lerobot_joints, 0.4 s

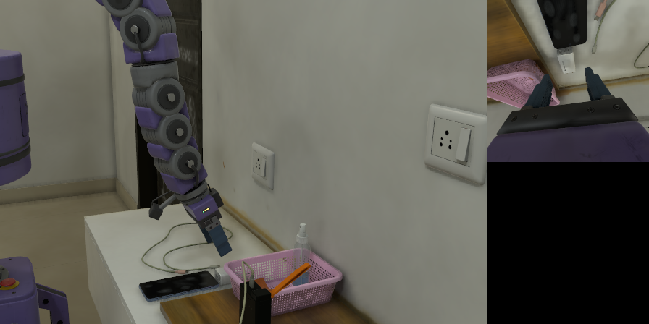R joints 32 29 4 21 -54 -7 14, 522 -281 98, 41 1 -91, 0 100 0, 64. Torso joints 20. Base. Camera 105 -1337 592, 40 88 -27, 91 -41 1
{"j1.pos": 32.2, "j2.pos": 29.3, "j3.pos": 4.3, "j4.pos": 21.2, "j5.pos": -53.6, "j6.pos": -6.5, "j7.pos": 13.6, "grip.pos": 68, "t1.pos": 20.4, "forward.pos": 0.0, "left.pos": 0.0, "turn_left.pos": 0.0}

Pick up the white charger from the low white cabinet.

{"j1.pos": 32.0, "j2.pos": 30.1, "j3.pos": 4.1, "j4.pos": 20.6, "j5.pos": -53.2, "j6.pos": -6.7, "j7.pos": 13.8, "grip.pos": 68, "t1.pos": 20.4, "forward.pos": 0.1, "left.pos": -0.2, "turn_left.pos": 0.0}
